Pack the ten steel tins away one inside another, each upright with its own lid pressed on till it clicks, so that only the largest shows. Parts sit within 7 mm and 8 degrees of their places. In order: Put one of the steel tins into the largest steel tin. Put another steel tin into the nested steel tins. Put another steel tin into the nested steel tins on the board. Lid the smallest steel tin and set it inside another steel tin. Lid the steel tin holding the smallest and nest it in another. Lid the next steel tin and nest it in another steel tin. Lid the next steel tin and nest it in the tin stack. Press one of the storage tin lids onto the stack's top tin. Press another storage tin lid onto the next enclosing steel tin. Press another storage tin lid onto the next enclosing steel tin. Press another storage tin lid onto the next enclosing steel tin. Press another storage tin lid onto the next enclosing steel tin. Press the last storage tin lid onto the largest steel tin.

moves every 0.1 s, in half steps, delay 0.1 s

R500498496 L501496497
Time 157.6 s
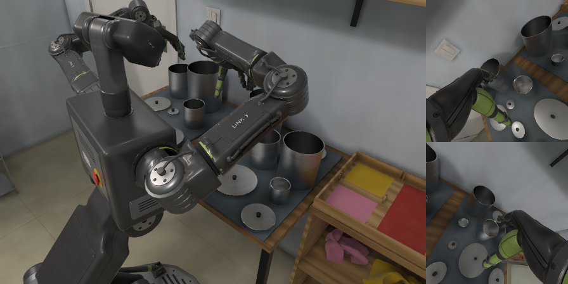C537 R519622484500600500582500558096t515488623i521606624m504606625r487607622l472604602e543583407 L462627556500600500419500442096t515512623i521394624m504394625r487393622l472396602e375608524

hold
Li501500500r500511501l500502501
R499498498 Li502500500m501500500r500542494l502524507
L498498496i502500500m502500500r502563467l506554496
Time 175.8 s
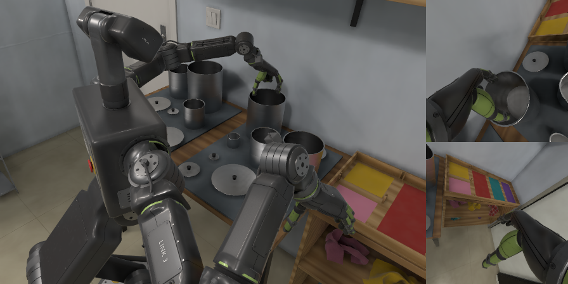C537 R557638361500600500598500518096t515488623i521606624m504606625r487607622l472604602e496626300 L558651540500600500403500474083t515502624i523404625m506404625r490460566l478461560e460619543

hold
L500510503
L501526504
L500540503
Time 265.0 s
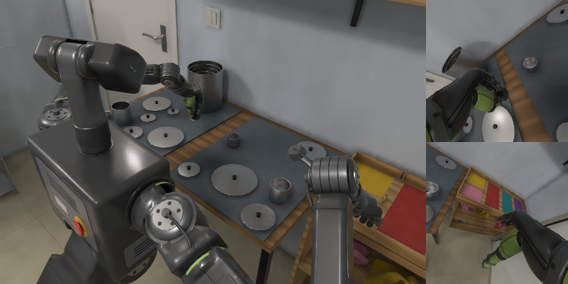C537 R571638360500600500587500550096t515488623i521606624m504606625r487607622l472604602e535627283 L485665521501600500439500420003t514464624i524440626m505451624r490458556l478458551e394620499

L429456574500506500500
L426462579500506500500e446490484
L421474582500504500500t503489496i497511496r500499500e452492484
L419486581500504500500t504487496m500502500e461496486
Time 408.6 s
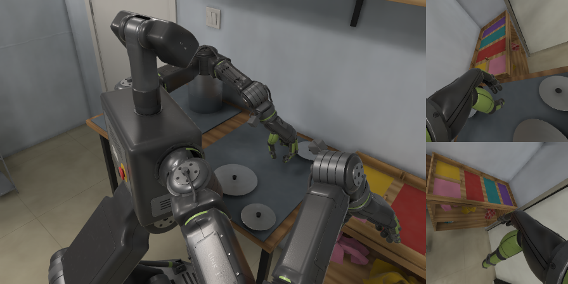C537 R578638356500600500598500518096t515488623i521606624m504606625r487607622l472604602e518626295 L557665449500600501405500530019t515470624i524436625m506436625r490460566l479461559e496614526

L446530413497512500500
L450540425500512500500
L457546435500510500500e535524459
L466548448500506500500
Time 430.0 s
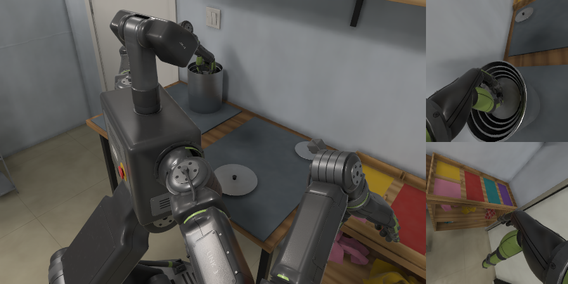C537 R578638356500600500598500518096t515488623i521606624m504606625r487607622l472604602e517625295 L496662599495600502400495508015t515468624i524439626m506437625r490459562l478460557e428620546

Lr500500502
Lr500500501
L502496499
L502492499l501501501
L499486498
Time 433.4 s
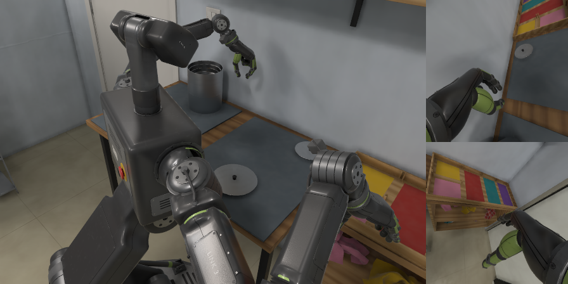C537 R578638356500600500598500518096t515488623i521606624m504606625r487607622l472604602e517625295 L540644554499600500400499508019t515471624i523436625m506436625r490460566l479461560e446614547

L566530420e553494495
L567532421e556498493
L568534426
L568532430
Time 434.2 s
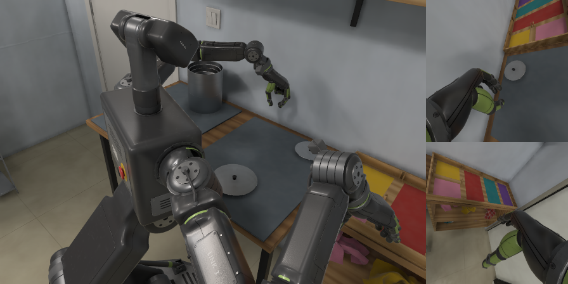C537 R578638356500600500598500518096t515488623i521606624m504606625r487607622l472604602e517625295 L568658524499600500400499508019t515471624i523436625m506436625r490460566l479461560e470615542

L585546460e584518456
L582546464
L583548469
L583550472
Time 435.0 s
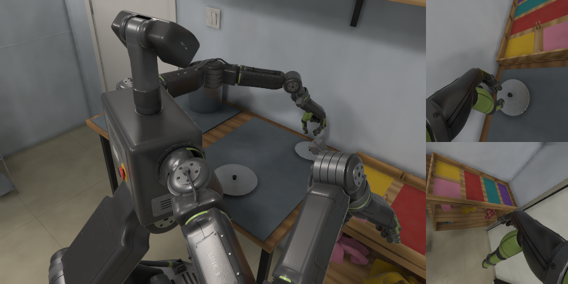C537 R578638356500600500598500518096t515488623i521606624m504606625r487607622l472604602e517626295 L602680509499600500400499508019t515471624i523436625m506436625r490460566l479461560e503626519

L506542501
L500534503
L498518501
hold
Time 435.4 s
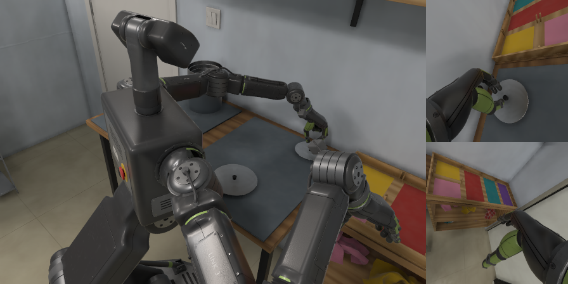C537 R578638356500600500598500518096t515488623i521606624m504606625r487607622l472604602e517626295 L605689509500600500400500508019t515471624i523436625m506436625r490460566l479461560e506631515

L497498500
hold
hold
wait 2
L495496503
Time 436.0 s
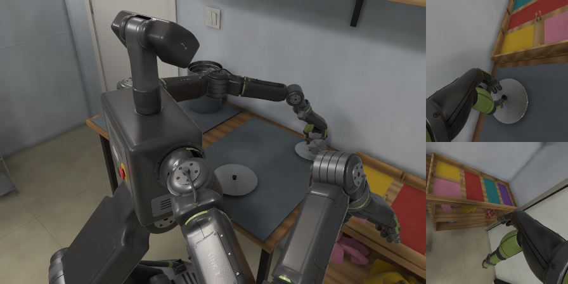C537 R578638356500600500598500518096t515488623i521606624m504606625r487607622l472604602e517626295 L605690509500600500400500508019t515471624i523436625m506436625r490460566l479461560e506632515

hold
hold
hold
L497510502
L497522502
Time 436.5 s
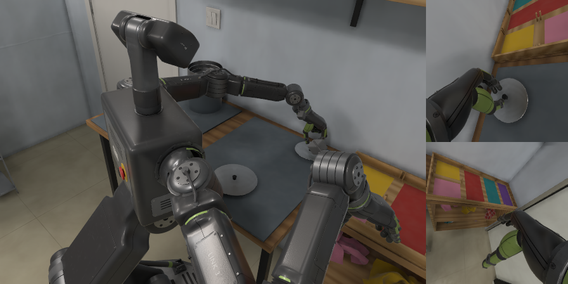C537 R578638356500600500598500518096t515488623i521606624m504606625r487607622l472604602e517626295 L605690509500600500400500508019t515471624i523436625m506436625r490460566l479461560e506632515

L496528501
L497524500e504508492
L497518500
L498512501
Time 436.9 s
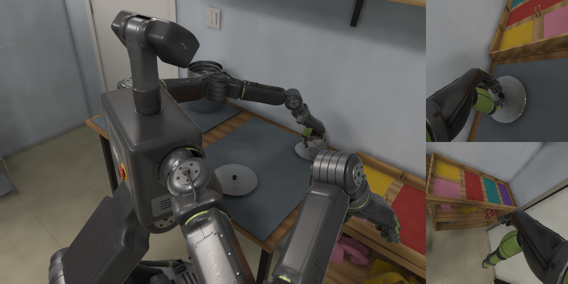C537 R578638356500600500598500518096t515488623i521606624m504606625r487607622l472604602e517625295 L604696509500600500400500508019t515471624i523436625m506436625r490460566l479461560e506634514

L497512500
L497508500
hold
Lt501497500i500501500m500501500
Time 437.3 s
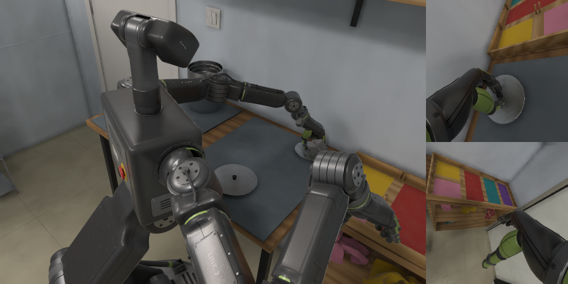C537 R578638356500600500598500518096t515488623i521606624m504606625r487607622l472604602e517625295 L605698509500600500400500508020t514471624i523436625m506436625r490460566l479461560e506635513

Lt501493499i500503499m500503499r500500498l500499498
Lt502489497i500506498m500505498r500500497l501500497
Lt502488497m500505498l501500497
Lt502485496i499506499m500505498r500500497l501500497
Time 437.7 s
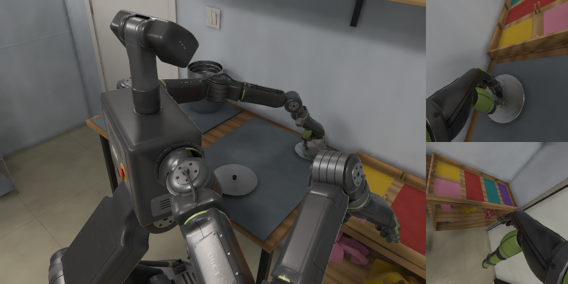C537 R578638356500600500598500518096t515488623i521606624m504606625r487607622l472604602e517625295 L604698509500600500400500508011t515466623i523440624m506440624r490460564l479461558e506635513

Li499505499r500500497
Lt501488496i499505499m500504499r500500497l500500498
Lt501487496i499506498m500505499r500500497l500500498
L498502501l500500498
Li499506498m499505498r500499497l500499498
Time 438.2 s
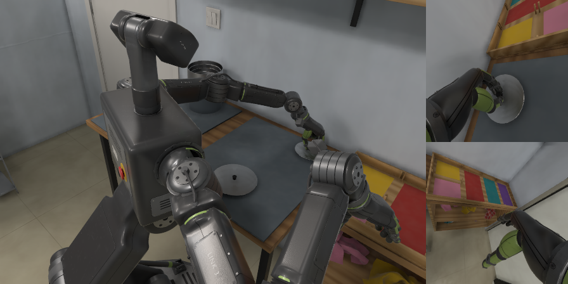C537 R578638356500600500598500518096t515488623i521606624m504606625r487607622l472604602e517625295 L604698509500600500400500508008t515464623i523441624m506441624r490460560l479461554e506635513

L497500502t501486496m499506498l500499498
L497496502
Li499507498r500499498l500499499
L497494502
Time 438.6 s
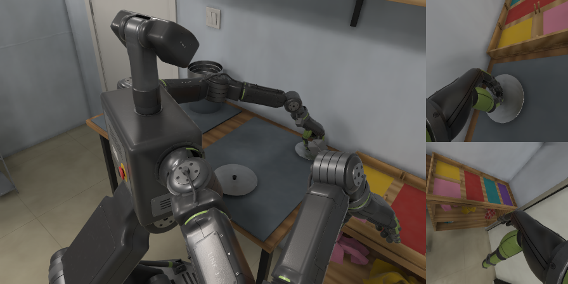C537 R578638356499600500598500518096t515488623i521606624m504606625r487607622l472604602e517625295 L604698509500600500400500508007t515463623i523441625m506441625r490459557l478459552e506635513

L496490501
L496486501i499508498m500507497r499498499l500499499
L498484501
L498478501
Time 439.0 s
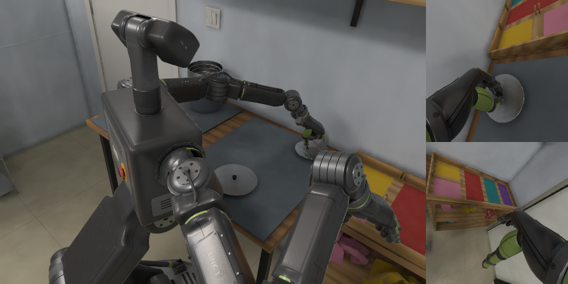C537 R578638356500600500598500518096t515488623i521606624m504606625r487607622l472604602e517625295 L604696509500600500400500508007t515463624i524441625m506441625r490458556l478458551e506634514

L497462500
L493448500
L490444502
L484444509
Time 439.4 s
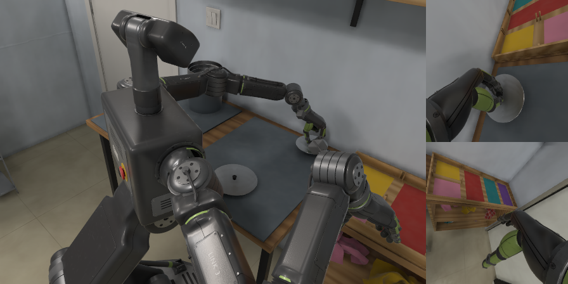C537 R578638356500600500598500518096t515488623i521606624m504606625r487607622l472604602e517625295 L603687509500600500400500508007t515464624i524441625m506441625r490457556l478458551e504629517

L471446518498500501500e476468532
L457446530e462466544
L441442541e449464556
L428436550
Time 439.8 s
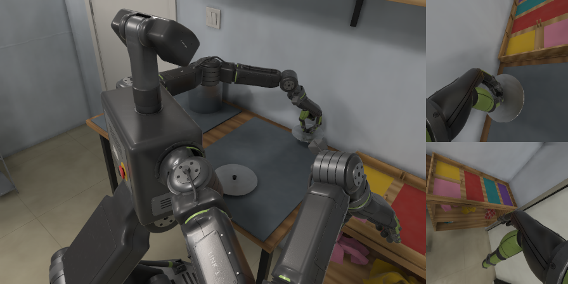C537 R578638356500600500598500518096t515488623i521606624m504606625r487607622l472604602e517625295 L597677514500600500400500508007t515464624i524441625m506441625r490457556l478458551e499624523

L422434552
L422432549
L422436549
L421438551
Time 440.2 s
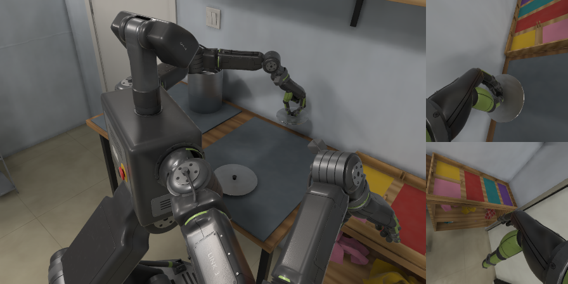C537 R578638356500600500598500518096t515488623i521606624m504606625r487607622l472604602e517626295 L581663524500600500400500508007t515464624i524442625m506442625r490457556l478458551e484618536

L419438552e422474532
L420442553
L422444557
L422450559
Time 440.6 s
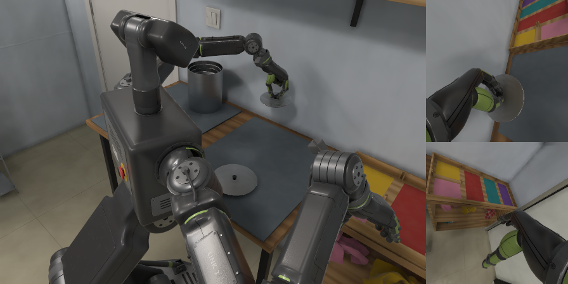C537 R578638356500600500598500518096t515488623i521606624m504606625r487607622l472604602e517625295 L564651535500600500400500508007t515464624i524442625m506442625r490457556l478458551e467613543

L421454565
L422458569
L423460571e441492507
L424458573e446488503
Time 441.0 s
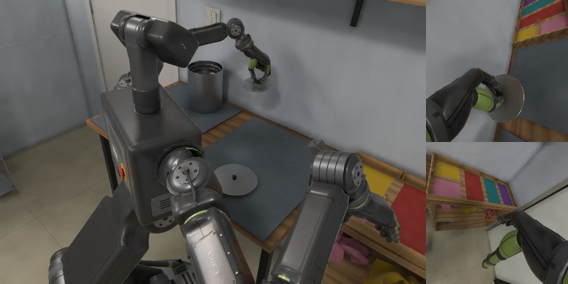C537 R578638356500600500598500518096t515488623i521606624m504606625r487607622l472604602e517625295 L548642549500600500400500508007t515464624i524442625m506442625r490457556l478458551e453612546

L423456571
L422456567
L422460567
L424468570
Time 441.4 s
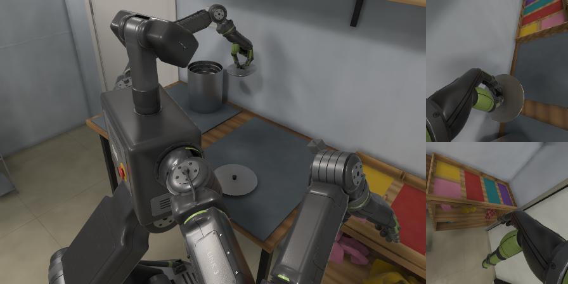C537 R578638356500600500598500518096t515488623i521606624m504606625r487607622l472604602e517625295 L529632566500600500400500508007t515464624i524442625m506442625r490457556l478458551e440611546

L428474568
L432482567
L435496567
L438508568
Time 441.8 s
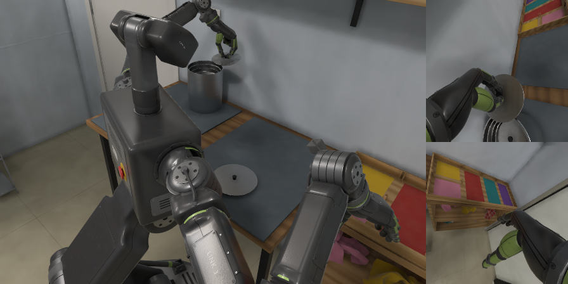C537 R578638356500600500598500518096t515488623i521606624m504606625r487607622l472604602e517625295 L514629581500600499400500508007t515464624i524442625m506442625r490457556l478458551e436611546

L433514571e489498498
L430516574e493494497
L437518564
L453522548
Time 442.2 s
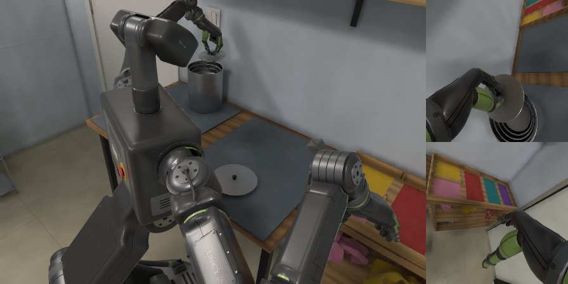C537 R578637356500600500598500518096t515488623i521606624m504606625r487607622l472604602e517625295 L501632594500600499400500508007t515464624i524442625m506442625r490457556l478458551e434611546

L472530529
L485538518
L496540508
L500534503
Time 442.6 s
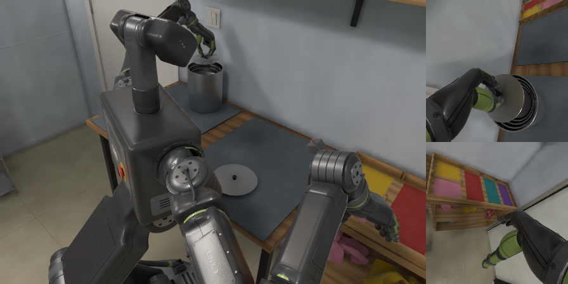C537 R578638356500600500598500518096t515488623i521606624m504606625r487607622l472604602e517625295 L496639601500600499400500508007t515464624i524442625m506442625r490457556l478458551e435612546

L502518499
L502504499
hold
Li498508497
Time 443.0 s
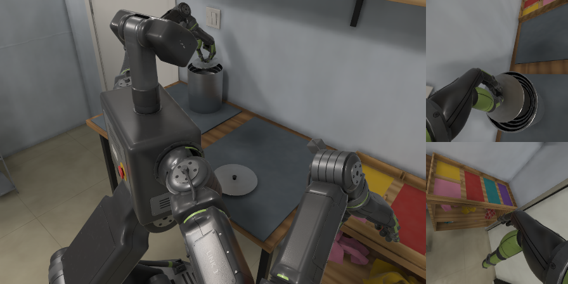C537 R578638356500600500598500518096t515488623i521606624m504606625r487607622l472604602e517625295 L496643601500600500400500508007t515464624i524442625m506442625r490457556l478458551e434614546

hold
hold
hold
L500498497
L502498496
